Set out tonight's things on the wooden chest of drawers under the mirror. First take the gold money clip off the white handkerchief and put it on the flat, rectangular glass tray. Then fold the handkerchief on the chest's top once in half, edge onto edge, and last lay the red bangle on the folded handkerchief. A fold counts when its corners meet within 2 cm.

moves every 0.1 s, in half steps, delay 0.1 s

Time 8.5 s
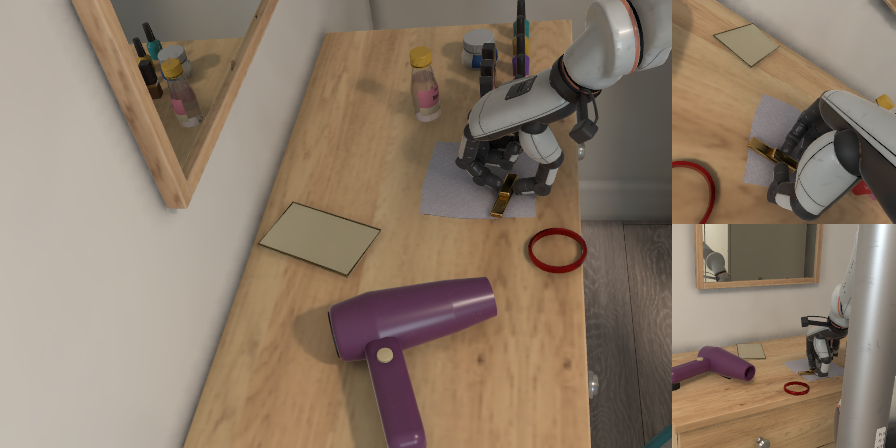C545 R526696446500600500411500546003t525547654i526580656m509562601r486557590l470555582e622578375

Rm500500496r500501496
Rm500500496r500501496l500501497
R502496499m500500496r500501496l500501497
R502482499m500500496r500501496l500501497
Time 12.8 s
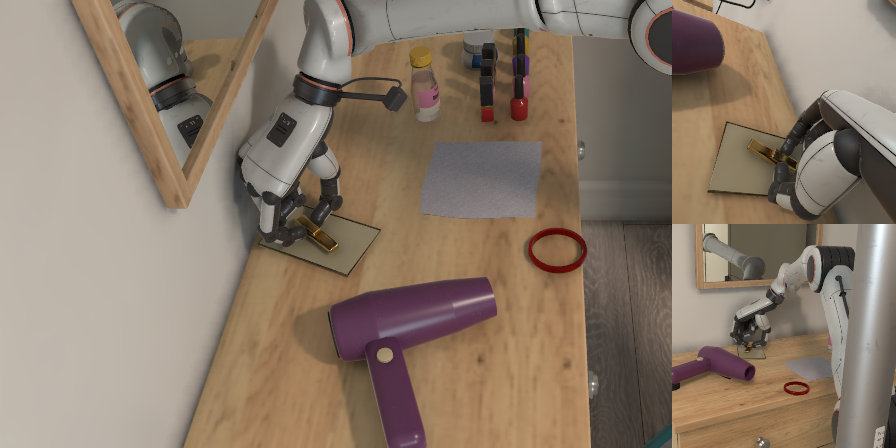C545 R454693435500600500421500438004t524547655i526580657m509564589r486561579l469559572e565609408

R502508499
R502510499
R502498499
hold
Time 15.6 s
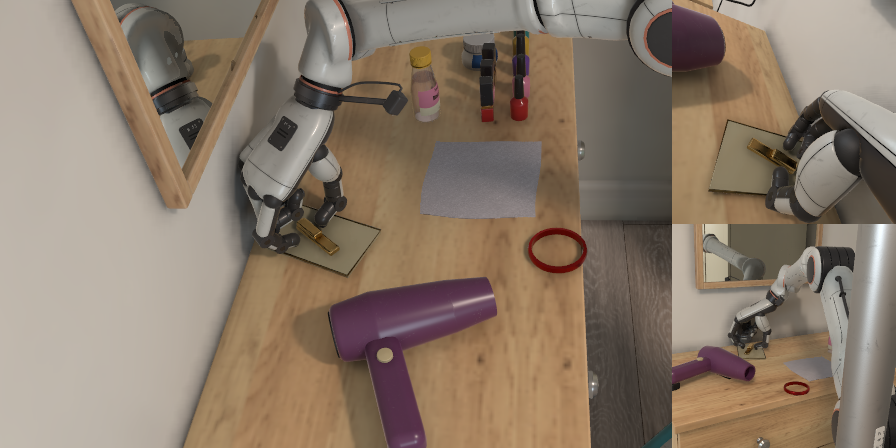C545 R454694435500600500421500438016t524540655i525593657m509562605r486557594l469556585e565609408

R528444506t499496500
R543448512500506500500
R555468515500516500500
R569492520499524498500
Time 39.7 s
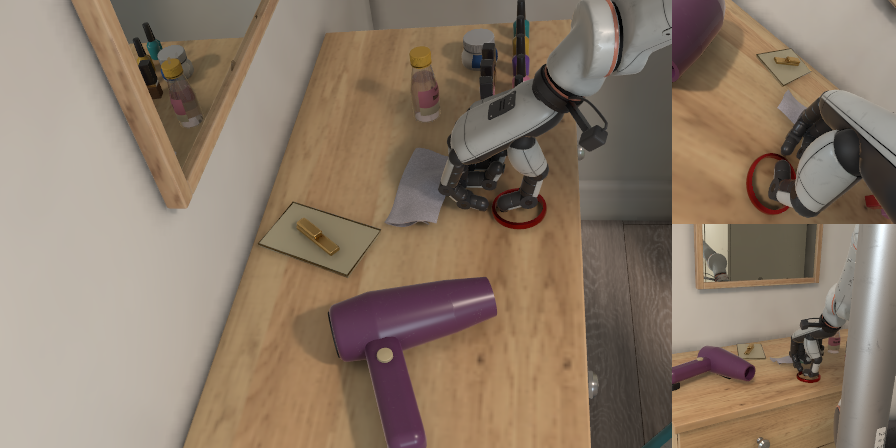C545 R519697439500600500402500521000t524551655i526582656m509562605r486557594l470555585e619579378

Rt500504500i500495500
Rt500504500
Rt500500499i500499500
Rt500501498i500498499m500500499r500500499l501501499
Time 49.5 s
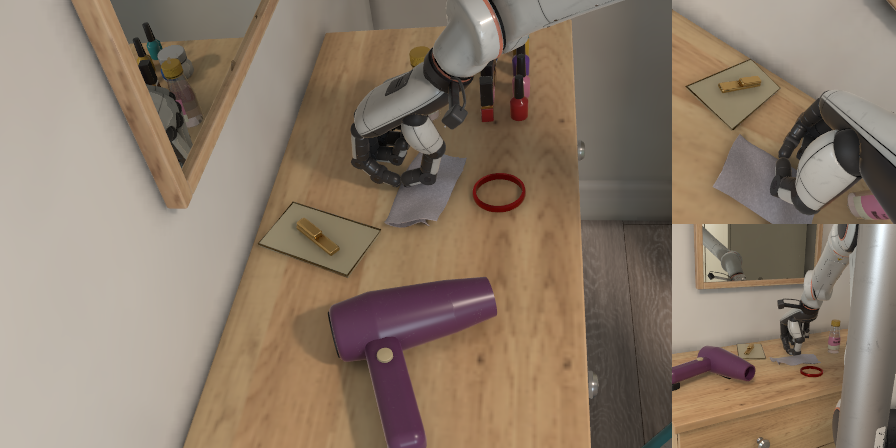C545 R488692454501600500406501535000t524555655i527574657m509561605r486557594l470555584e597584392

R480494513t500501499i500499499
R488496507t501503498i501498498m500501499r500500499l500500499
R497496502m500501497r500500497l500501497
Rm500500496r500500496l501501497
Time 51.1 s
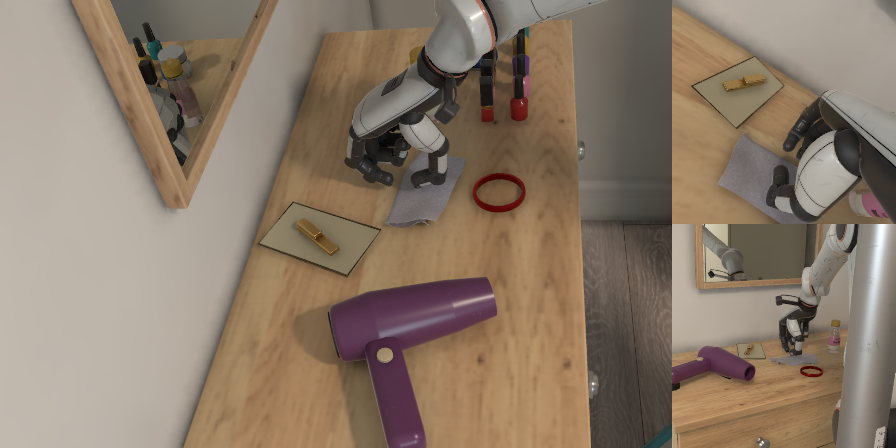C545 R490693452508600497407509534012t524543655i525590657m509562605r486557594l470555585e596585393

R502512499
R502508499
hold
hold
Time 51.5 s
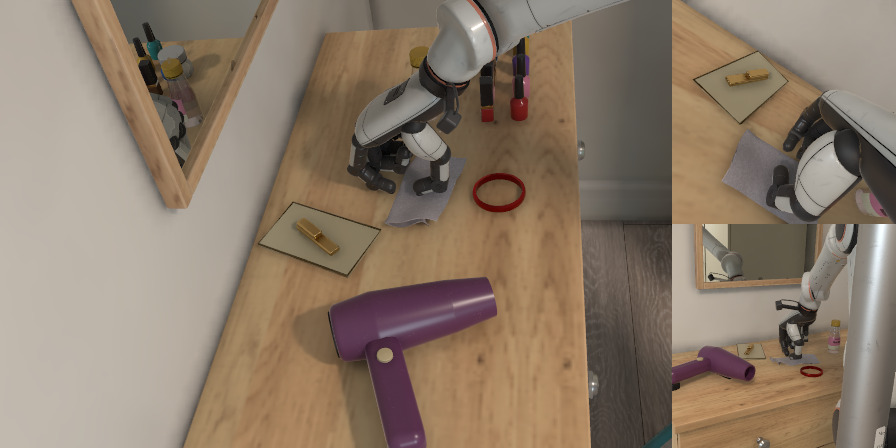C545 R490696452508600497407509534012t524543655i525590657m509562605r486557594l470555585e595585393

hold
Rt500505500i501495500
hold
Ri501495500
Rt500503500i500495500
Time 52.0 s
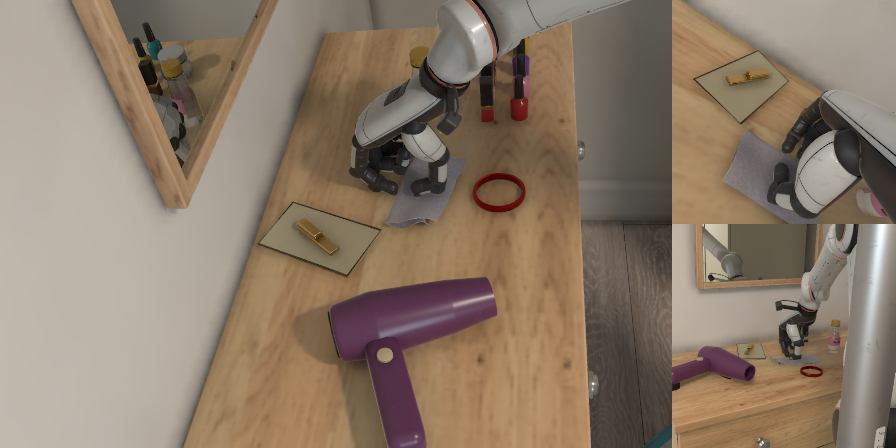C545 R490696451508600497407509534005t524547655i525586657m509562605r486557594l470555585e595585393

Ri500495500
Rt500503500i500495500
Rt500503500i501495500
Rt500504500i501495500
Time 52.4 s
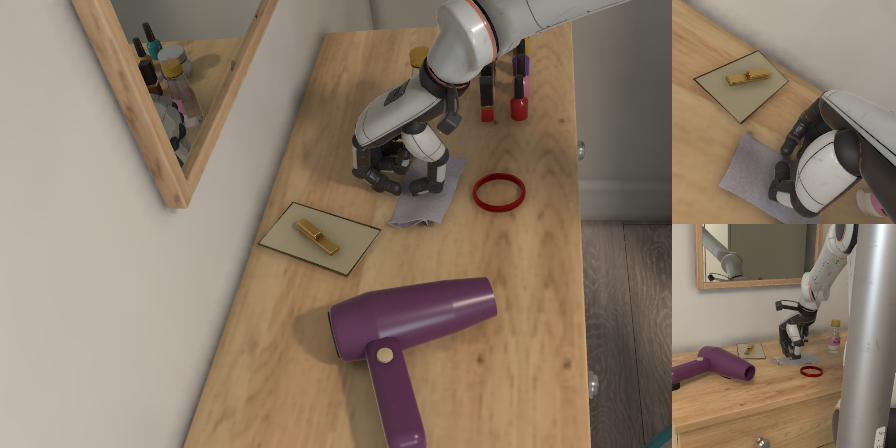C545 R490696451508600497407509534000t524550655i526581657m509562605r486557594l470555585e595585393

Rt500504500i501494500
Rt500504500i500494500
Rt500504500i500495499
Rt500504500i500496499
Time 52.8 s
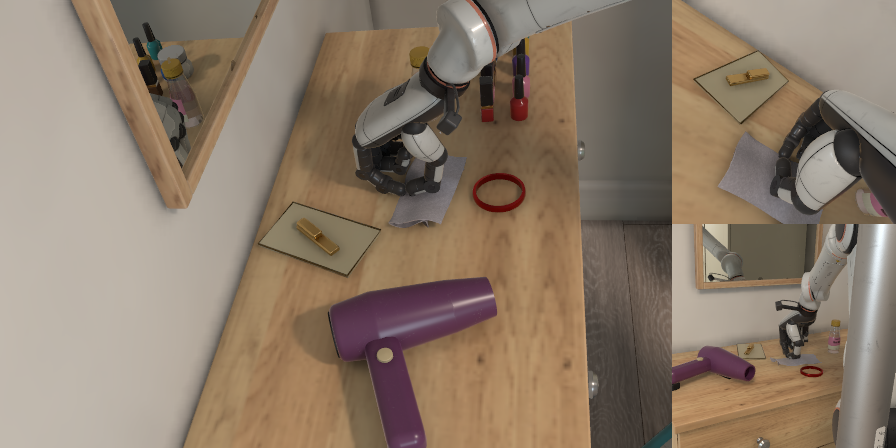C545 R490696451508600497407509534000t524555655i526574658m509562605r486557594l470555585e595585393

Rt500505499i501496498
Rt500506499
hold
Rt500506499
Rt500506499
Rt501504497m500500499r500500499l500500499
Rt501507496i501493496m500500496r500500496l500501497
Rt502509494i502490494m500499495l501501496
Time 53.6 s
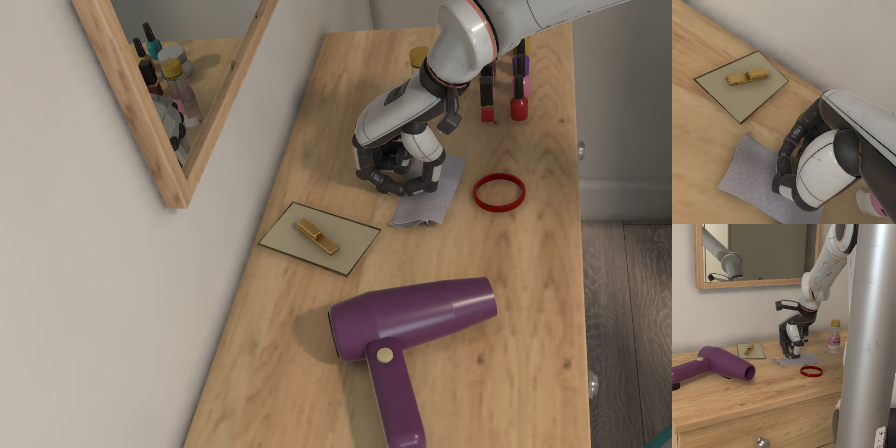C545 R490696451508600497407509534000t524558656i527574658m509562605r486557594l470555584e595585393

R498494501502500503500t502509495m500500495r500500496l501501496
R497484502505500509500m500500495r500500496l501501496
R495480507504500512500m500500496r500500496l501501497
R490482510503502510500m500500496r500501496l500501497
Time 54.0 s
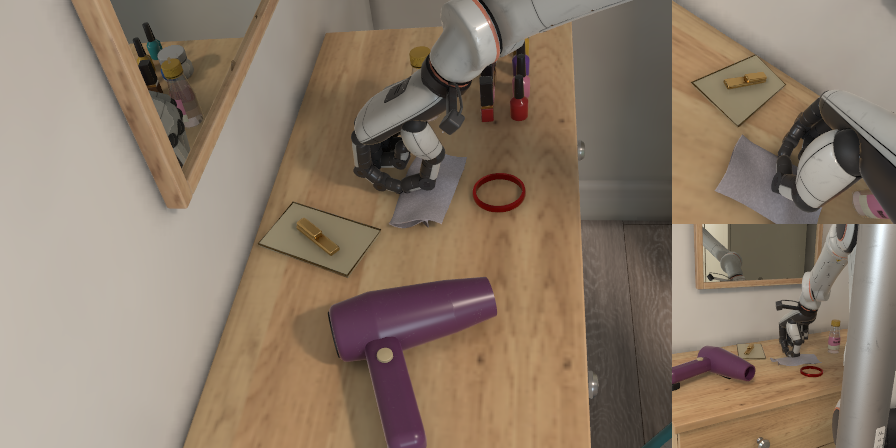C545 R489694452504600499406504534000t524558655i528574657m509562598r486557588l470557579e596584393

R484486512502502506500m500500496r500501496l500501497
R483490511m500500496r500501496l500501497
R488494507500502500500t501506497i500495497m500501496r500501496l500501497
Rt500502499i499499499r500501497
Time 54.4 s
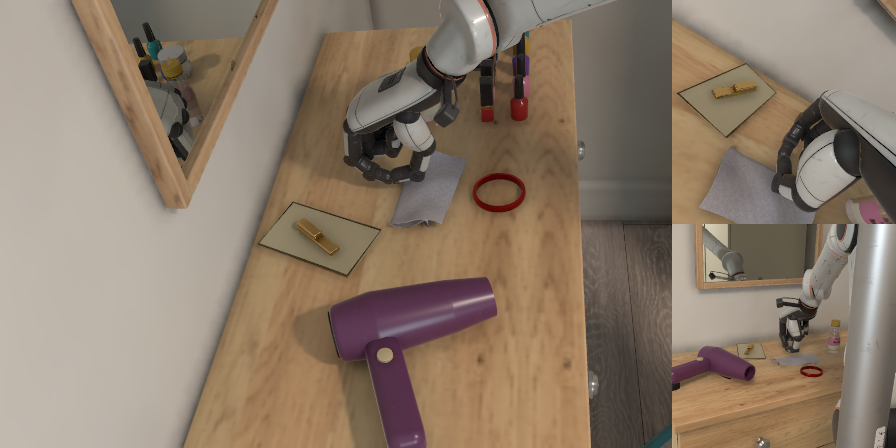C545 R486692455500600500407501536000t524558655i527574657m509562593r486558583l469559575e596585393

Rt500501499i500500499m500501502r500501501l501499502
R502498499501500502500m500500506r500501504l501498504
Rt501502498i501498498r500500504l501498504
hold
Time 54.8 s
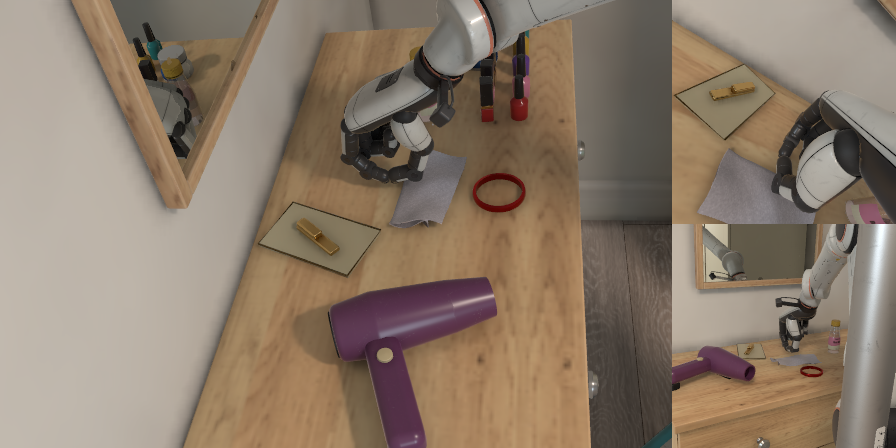C545 R485692455500600500407500536000t524558655i527575657m509562595r486559585l470557577e595585393

R506498498t500500499i500500499m500500502r500500502l500500501
R512498496500498500500t500493500i499507500m500500503r500500503l500500502
R518496496500496500500t500487500i498513500l501498504
R521498494500496500500t500487500i498513500m499500503r499500503l501498504
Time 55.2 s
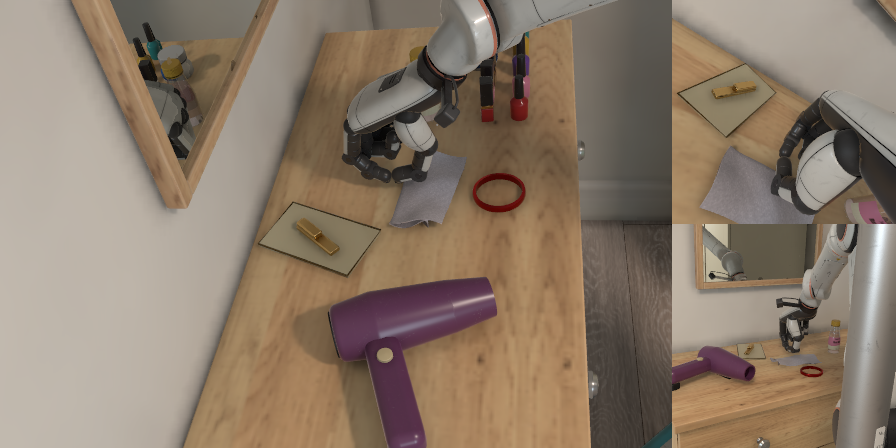C545 R487692454500600500406500535000t524554654i527579656m509562599r486558588l469557579e596585393

R524502491500494500500m499500503r499500503l501499504
R524506491500494500500t500498500m500500503r500500503
R519514495m500500503r500500503
R509516498m500500503r500499502
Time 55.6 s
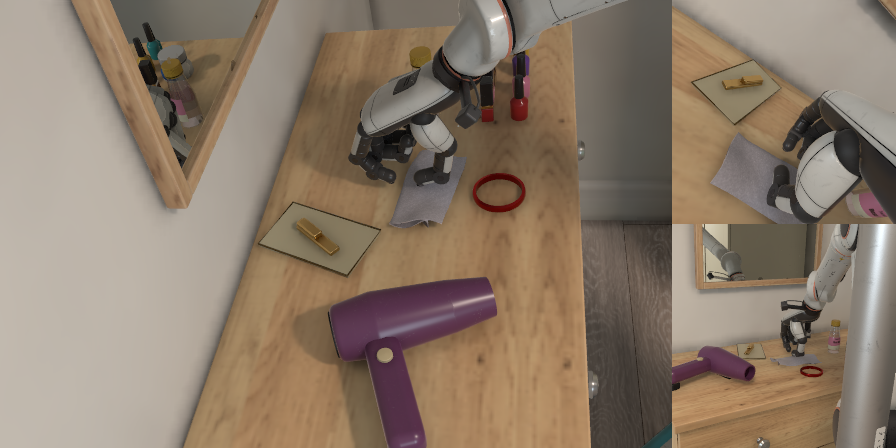C545 R491693453500600500405500532011t524544654i525590657m509562603r486558592l470555584e599583392

R504516499
R502512499r500499501
Rm500500501
Ri500499500
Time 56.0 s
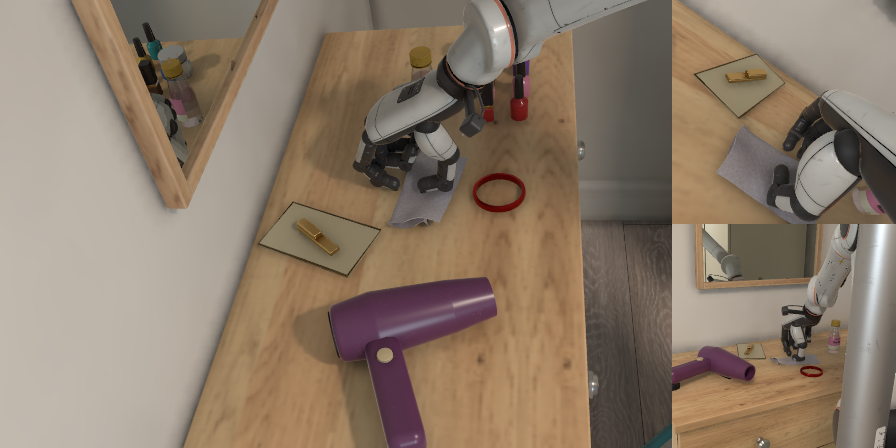C545 R492696453500600500405500532011t524544654i525590657m509562605r486557594l470555584e598584392

R502500499
Rt501501501
Ri500499500
hold
R500502500i500499500
Ri500499500
R502504499
hold
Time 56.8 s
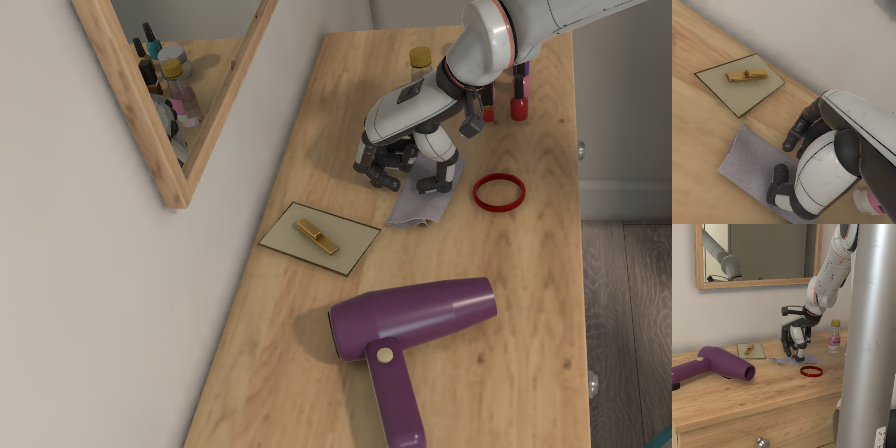C545 R492696453500600500405500532009t525545655i525589657m509562605r486557594l470555584e598584392

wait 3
Rt500504500i501495500
hold
Ri500495500
Rt500502501i500495500
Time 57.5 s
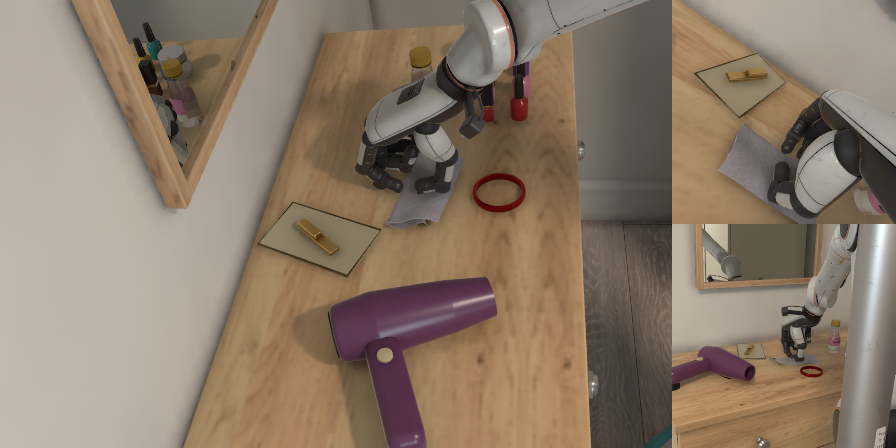C545 R492696453500600500405500532004t525548654i526585657m509562605r486557594l470555584e598584392

R503504500i500494500
Rt500503500i501494499
Rt500504500i500497499
Rt500504500i500500499
R502504499
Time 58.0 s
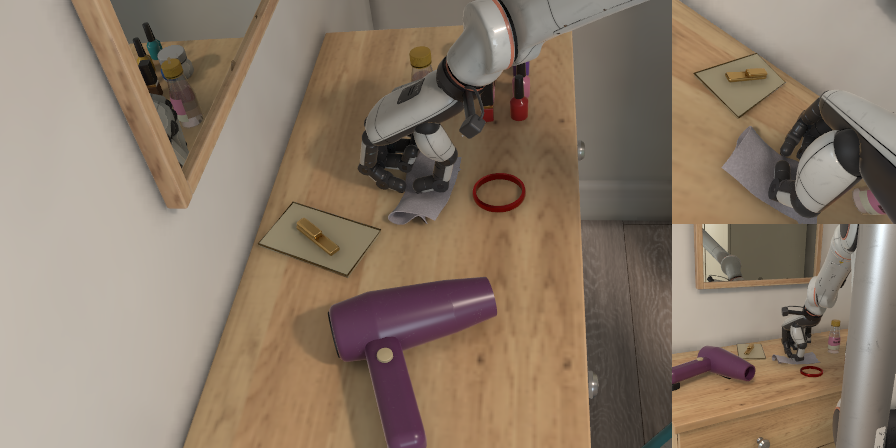C545 R492696453500600500405500532000t524551654i526581657m509562605r486557594l470555584e598584393

Rt500504500
hold
Rt500503500
Rt500503500
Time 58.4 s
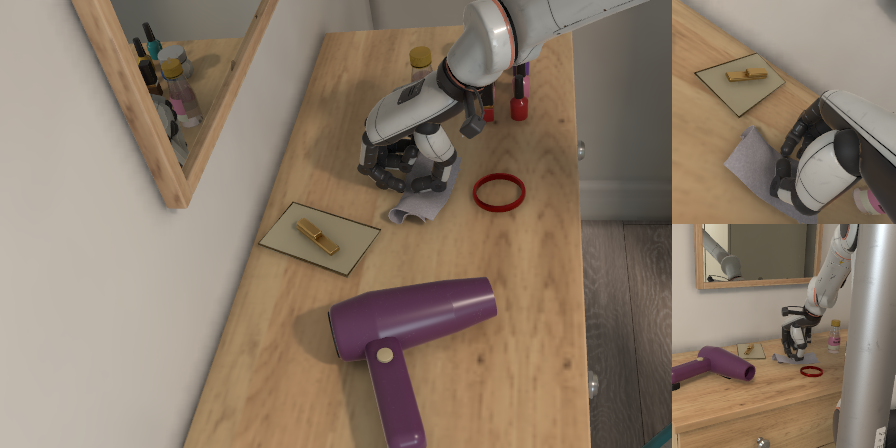C545 R492697453500600500405500532000t524554654i526582657m509562606r486557594l470555584e598584393

R502504499t500503500
Rt500503500
Rt500499500
Rt501502499i501496499m500500498r500500498l500501499
Rt501505497i501493497m500499495r500500496l500501497
R502504499t501508496i501492496r500500496l501500496
R502504499i501493497m500500495r500500496l501501496
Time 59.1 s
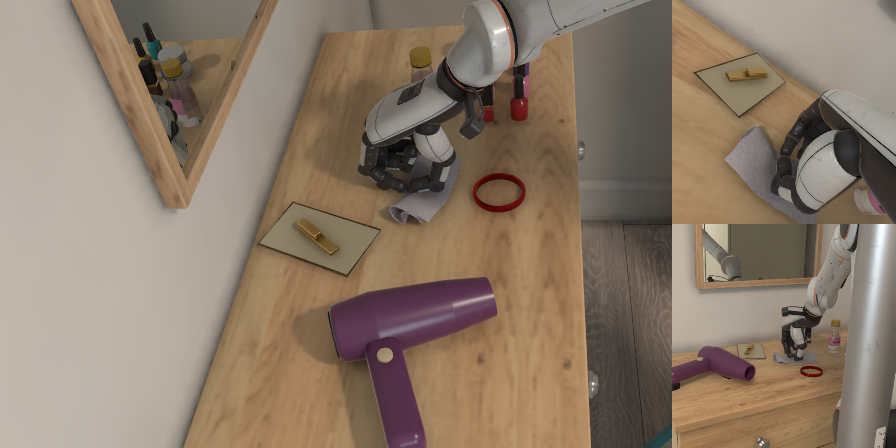C545 R492697453500600500405500532000t525558653i527579656m509562603r486557592l470556583e598584393

Rt501504499m500500495r500500496l501501496
R502502499r500501496l501501497
Rt501504499m500500496r500501496l500501497
R502504499t501505499i501495498m500500496r500501496l500501497
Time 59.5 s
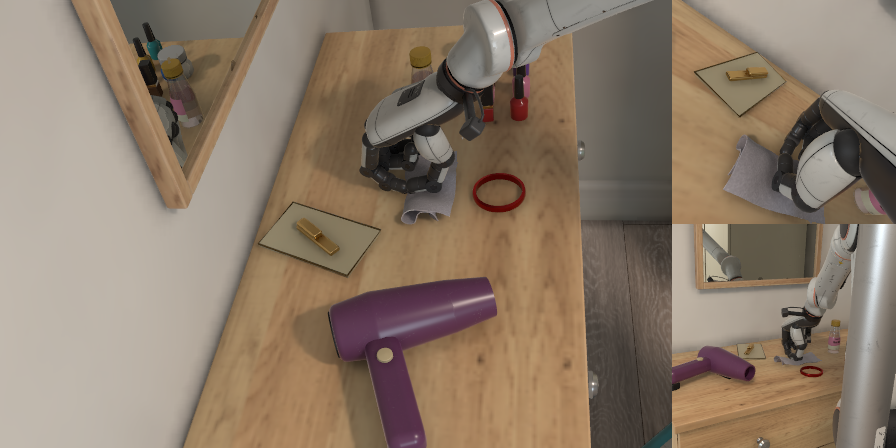C545 R492697453500600500405500532000t525560652i527576654m509562597r486557586l470557578e598584393

Rm500500496r500501496l500501497
Rm500501496r500501497l500501497
Rm500501497r499501497
Rm500502498r499502498l500501498
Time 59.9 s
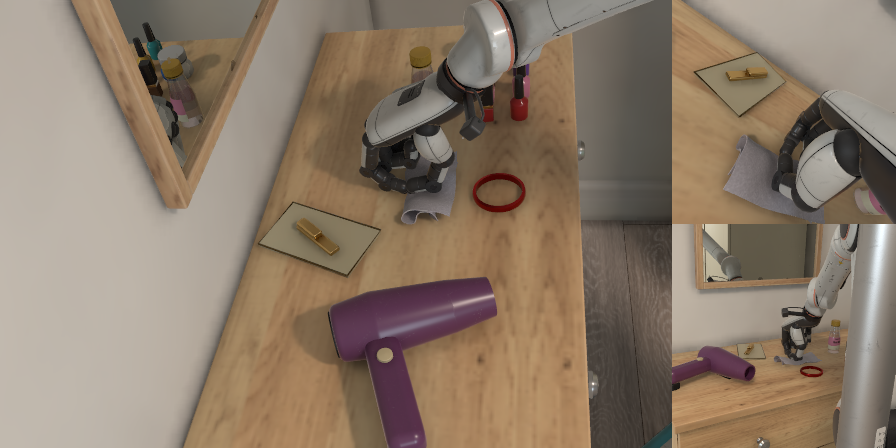C545 R492697453500600500405500532000t525561652i527576655m509562592r486558582l470558574e598584393

Rm500502498l500501499
Rm500501499r500502499
hold
R500498500
R497488500
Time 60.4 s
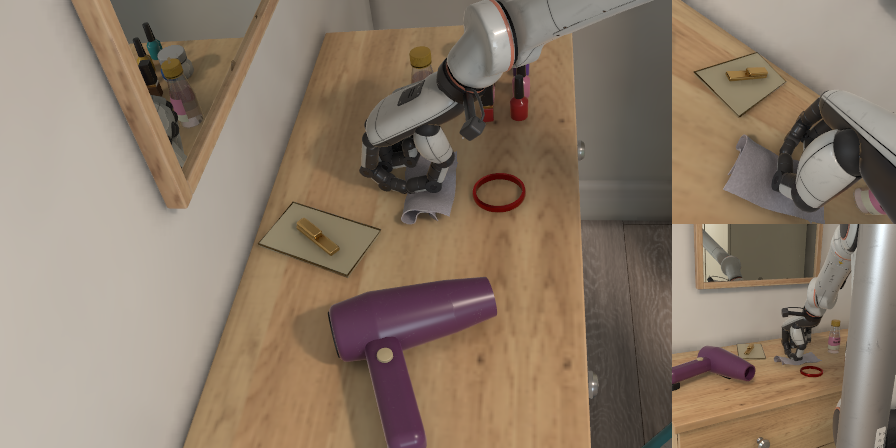C545 R492697453500600500405500532000t525561652i527576655m509564589r486561579l469560572e598584393

R492480503500502500500t501505498i501494497
R487474506500504500500
R482480506500508500500
R482488506500508500500
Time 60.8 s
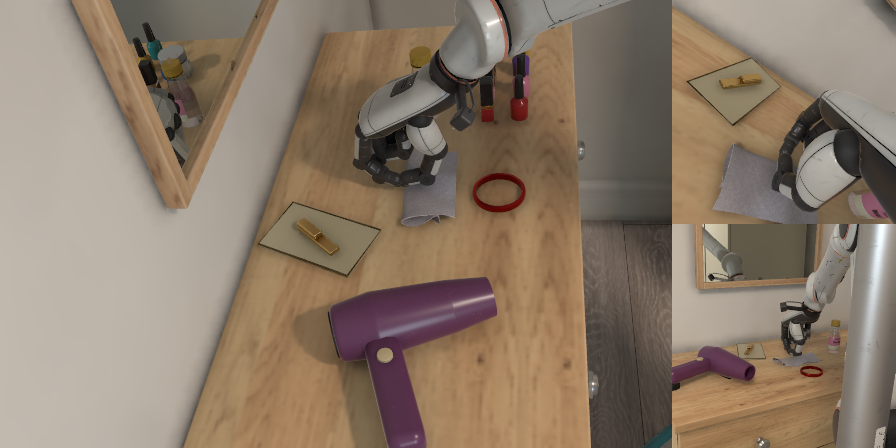C545 R489693454500600500406500534000t525561653i527577655m509564589r486561579l469560572e598584393

hold
hold
hold
R502490499
